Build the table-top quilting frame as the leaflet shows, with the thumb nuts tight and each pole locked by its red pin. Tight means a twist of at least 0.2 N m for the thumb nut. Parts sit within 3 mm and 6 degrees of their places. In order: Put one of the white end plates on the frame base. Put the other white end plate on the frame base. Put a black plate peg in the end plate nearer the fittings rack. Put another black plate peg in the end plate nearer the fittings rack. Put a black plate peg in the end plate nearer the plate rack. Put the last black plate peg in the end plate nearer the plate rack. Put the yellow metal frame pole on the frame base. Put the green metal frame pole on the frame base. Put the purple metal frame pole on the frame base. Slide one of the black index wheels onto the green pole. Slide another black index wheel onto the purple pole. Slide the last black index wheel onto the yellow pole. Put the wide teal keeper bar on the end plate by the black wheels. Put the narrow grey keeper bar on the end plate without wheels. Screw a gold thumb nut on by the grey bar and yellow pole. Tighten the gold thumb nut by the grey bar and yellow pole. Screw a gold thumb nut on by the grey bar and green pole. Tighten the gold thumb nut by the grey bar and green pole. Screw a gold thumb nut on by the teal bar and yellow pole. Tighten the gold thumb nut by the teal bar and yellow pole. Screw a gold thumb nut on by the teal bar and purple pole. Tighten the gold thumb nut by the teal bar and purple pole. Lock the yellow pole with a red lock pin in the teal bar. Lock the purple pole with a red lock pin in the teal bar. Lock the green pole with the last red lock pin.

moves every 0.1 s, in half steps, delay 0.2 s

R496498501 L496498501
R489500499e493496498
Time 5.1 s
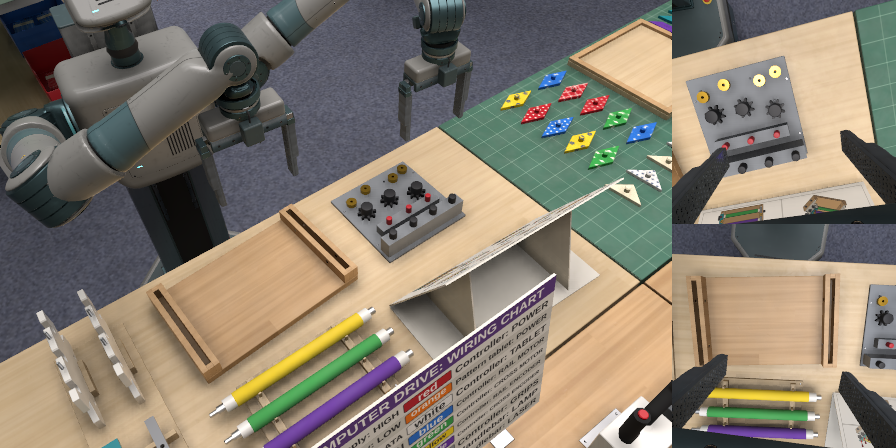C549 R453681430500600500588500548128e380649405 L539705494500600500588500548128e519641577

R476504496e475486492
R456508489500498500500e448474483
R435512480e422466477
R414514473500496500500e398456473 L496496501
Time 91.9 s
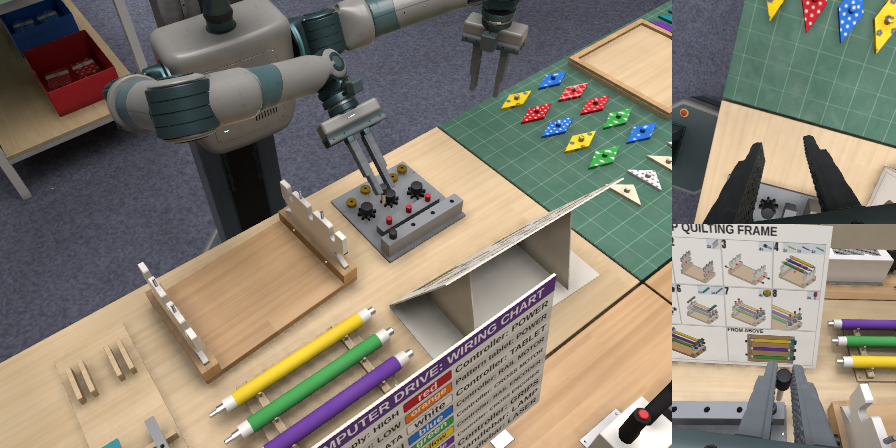C549 R510709451541565436412509453016e428640436 L575712530500600500586500448045e580683606

R410476455532522496500e393504447
R409488451534524495500
R411492453536524495500
R409492453536526495500
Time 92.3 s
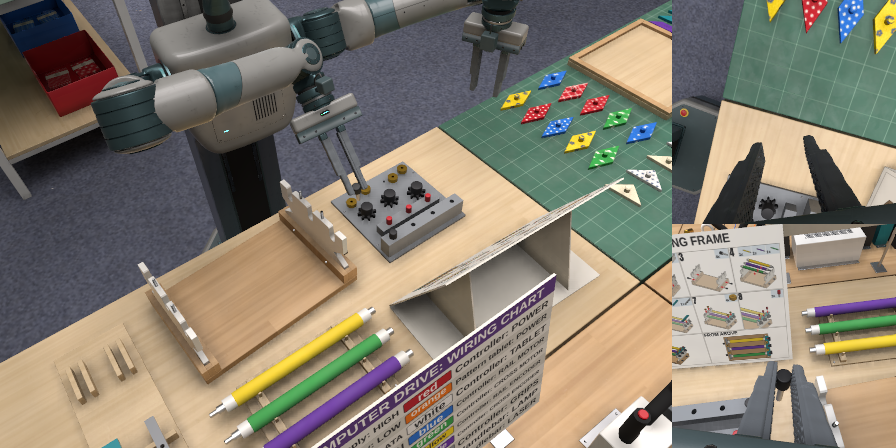C549 R496702444536574443408518464016e411637428 L575712531500600500586500448045e580683606

R408492456536526495500
R407496454536526495500
R406500448536524495500e380538467
R406504442536524495500
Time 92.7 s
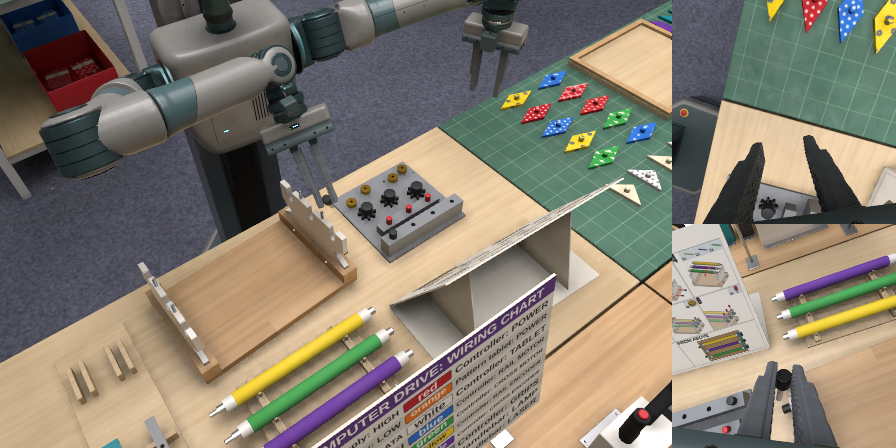C549 R481701436531583455405526483016e392641420 L575712531500600500586500448045e580683606

R405506438536524495500
R407506435535526493500
R407506435533524493500
R407508435534524495500
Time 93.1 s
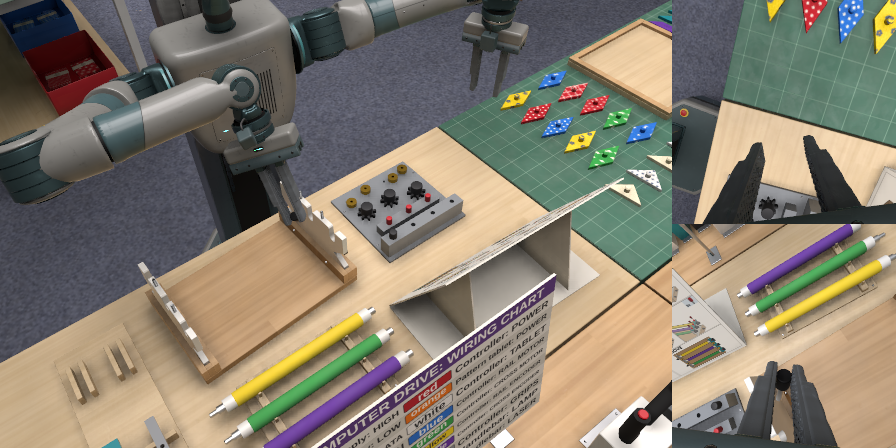C549 R466702426529590469405531502016e371648415 L575712531500600500586500448045e580683606

R405508436534524495500
R405510436534524495500e399548510
R405510436533524493500
R407510435533524493500
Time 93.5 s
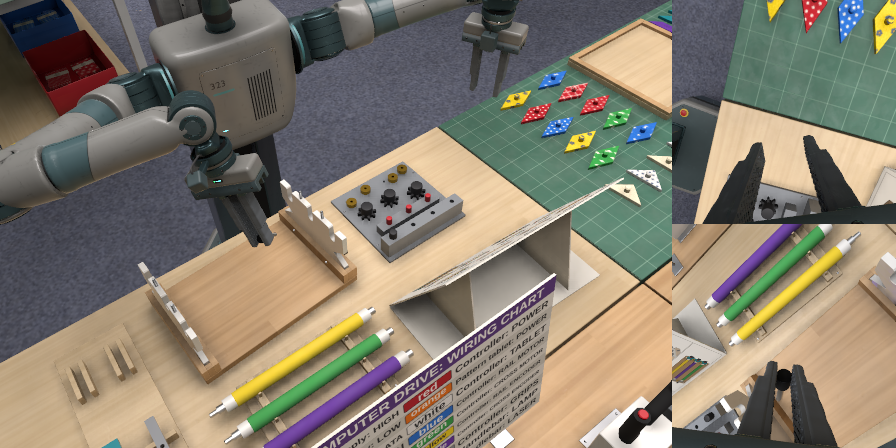C549 R451703415528594483408531522016e352657414 L575712531500600500586500448045e580683606

R405508436534524495500
R405504436534524495500
R404504434534524495500
R406504433534524495500
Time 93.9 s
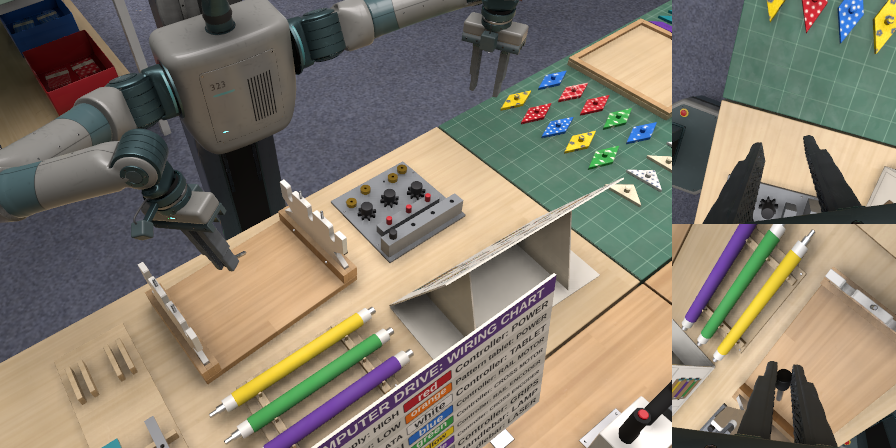C549 R436705404530595498413528540016e337665416 L575712531500600500586500448045e580683606

R407504435534524495500
R405502438534524495500e460522514
R405502436534524495500
R406500433533524493500
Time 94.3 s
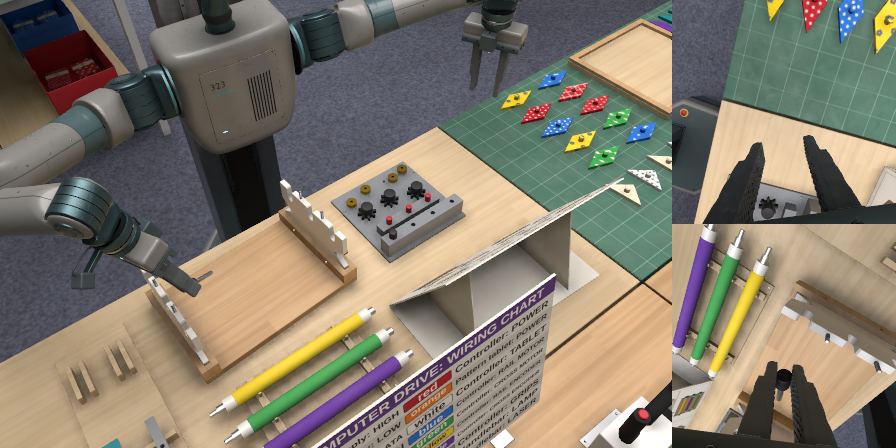C549 R421706393534593513420521556016e327671419 L575712530500600500586500448045e580683606

R408502433533524493500
R413504434534524495500
R420512438532522496500
R431526448528520497500
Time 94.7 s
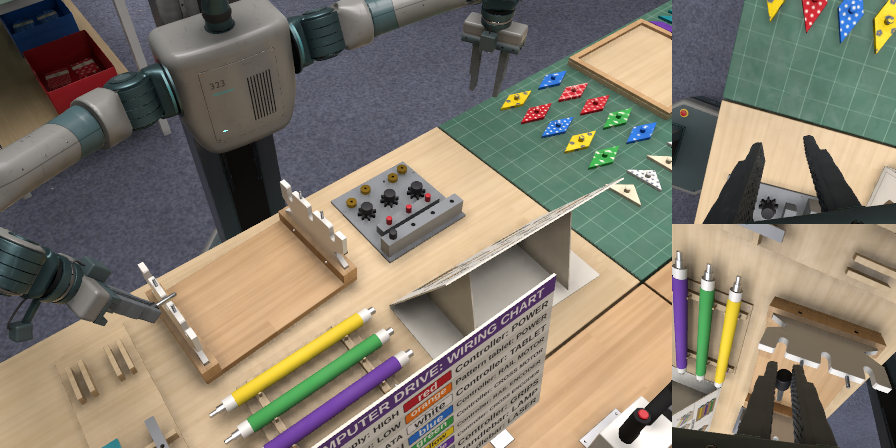C549 R405706381540588526430511570016e322675420 L575712531500600500586500448045e580683606

R452550467518514497500
R475576484510508499500
R491598498
R501610504
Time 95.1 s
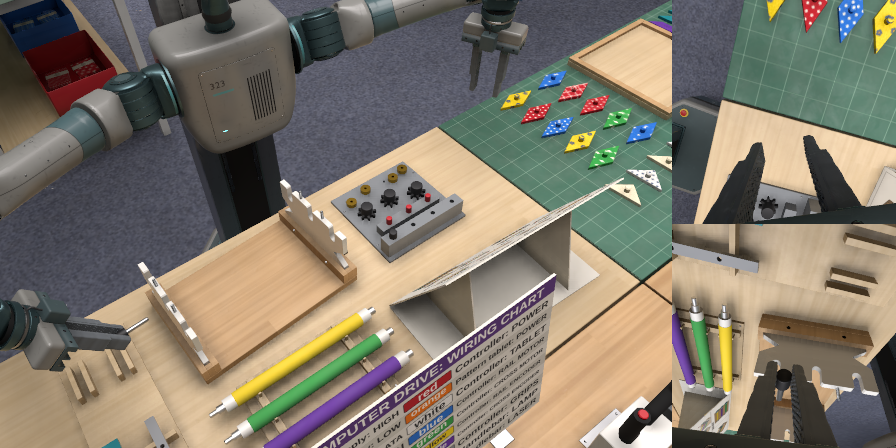C549 R395712373545582535437501578016e322678420 L575712530500600500586500448045e580683606

R504616507
R504614507e489538505
R504606507
R503592505
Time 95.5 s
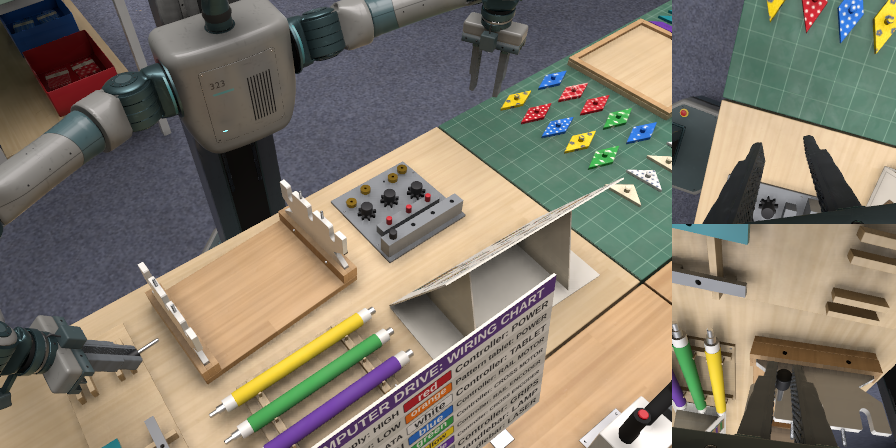C549 R395730373545582536438500578016e320685420 L575712530500600500586500448045e580683606

R506574507
R506560507
R509550510
R511544510
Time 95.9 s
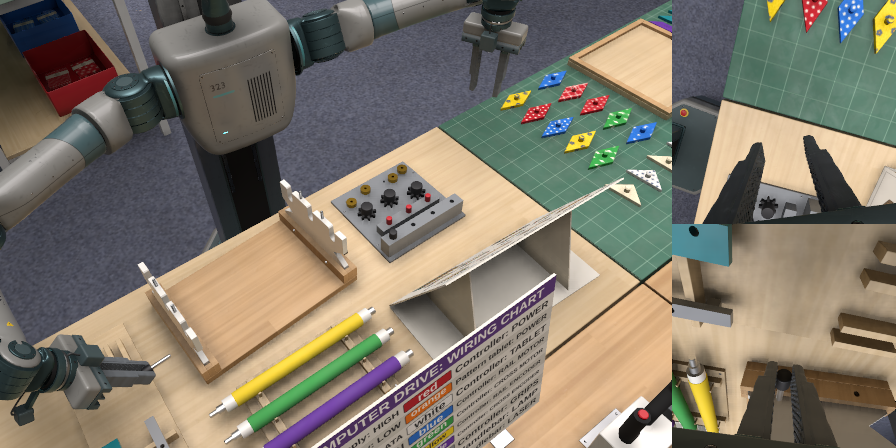C549 R396745374545582536438500578016e318690421 L575712530500600500586500448045e580683606

R511536510
R508528508
R505518505
hold
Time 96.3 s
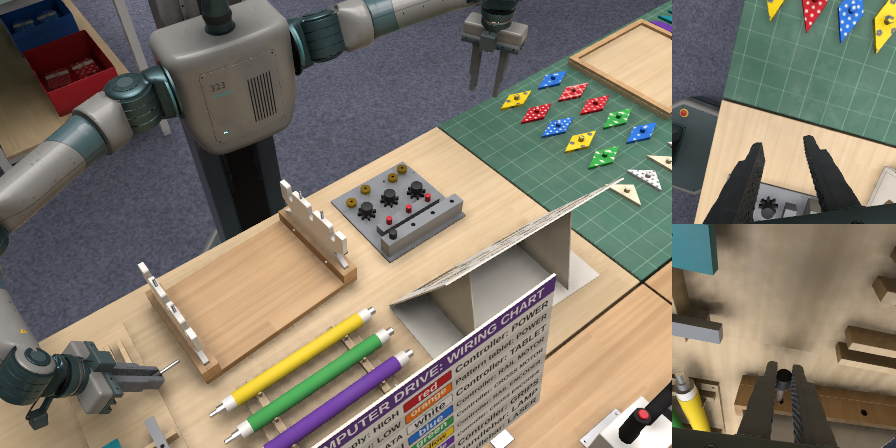C549 R398753375545582536438500579016e318693421 L575712530500600500586500448045e580683606

hold
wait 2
R500496506
R501494510
R504492514
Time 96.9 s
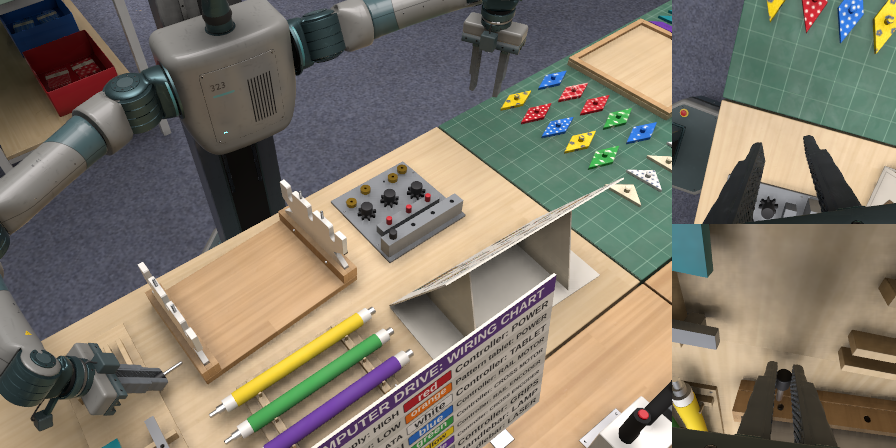C549 R398755375545582535438500579016e318694421 L575712530500600500586500448045e580683606

R506492515
R508494514
R507498513
R506498509
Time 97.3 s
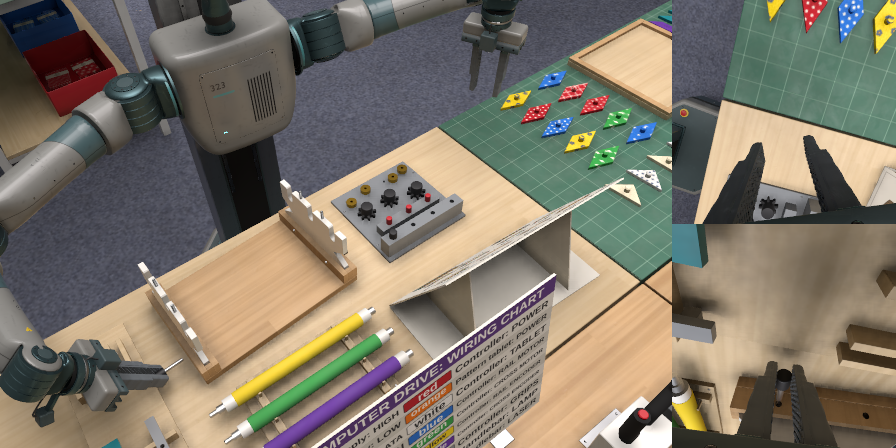C549 R399754377545582535438500579016e317694421 L575712530500600500586500448045e580683606

hold
hold
hold
hold
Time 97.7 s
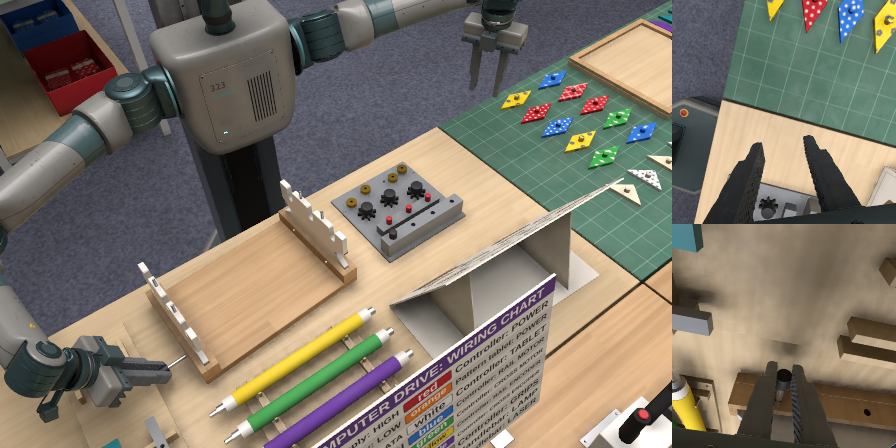C549 R400754378545582535438500579016e317694422 L575712530500600500586500448045e580683606

hold
R501498502
R503498503
R505498505
R508498506
R506498509
R506498509
